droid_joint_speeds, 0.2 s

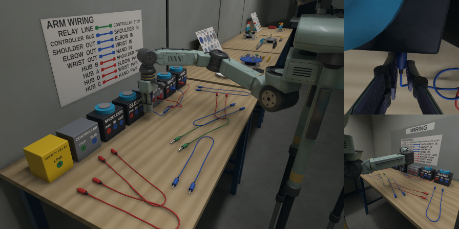R joints 34 100 -83 89 100 -98 53, 767 106 58, 0 0 -100, 6 -100 0, 13. Torso joints 618. Base. Camera 203 954 547, 41 -79 -46, -89 -46 0

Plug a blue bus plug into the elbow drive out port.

[-0.06, -0.01, -0.01, -0.12, -0.03, -0.01, -0.10, 1.00, 0.000, 0.000, 0.000, 0.00]
